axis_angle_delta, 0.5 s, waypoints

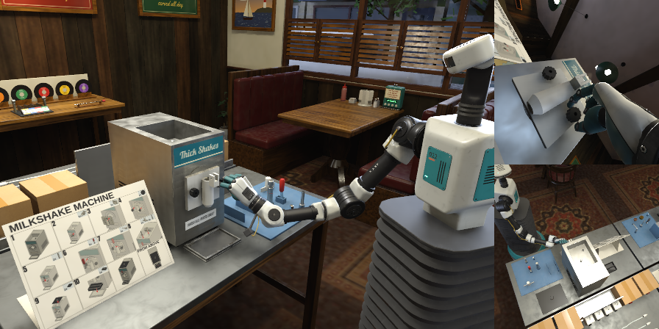R 615 -419 215, 51 -86 0, 43 25 87, 9, tips -3 29 124, 32 62 125, 7 45 70, -10 42 62, -22 41 56. Base. Camera 901 741 759, -29 -88 -36, -95 30 3

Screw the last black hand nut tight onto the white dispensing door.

position: 0.0 0.0 0.0; rotation: -0.03 -0.99 0.11 0.1; gripper: 0.0; thumb: 1.8 1.4 -0.1; index: -1.0 -1.6 -0.5; middle: 0.0 0.0 -0.1; ring: 0.0 0.0 0.0; little: 0.0 0.0 0.0
base: 0.0 0.0 0.0
